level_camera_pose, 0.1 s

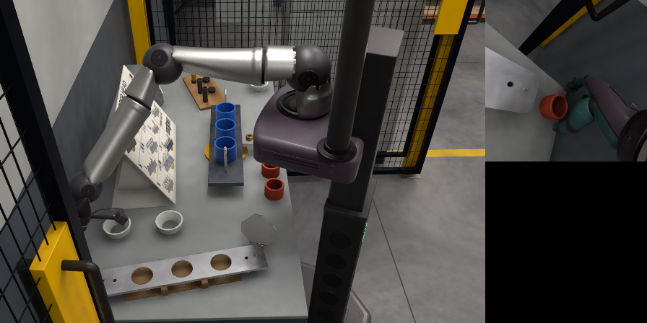R -429 972 732, -30 95 3, -9 0 -100, 75, tips 15 2 124, 24 92 125, 6 92 125, -10 40 66, -21 39 59. Base. Camera 1033, 0 63 77, 100 0 0
R393743433470595503491500400075t500500500i500500500m500500500r500500500l500500500 B500500500

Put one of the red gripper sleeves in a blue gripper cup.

R392745433470595503491500400075i500501500m499500500r499500500
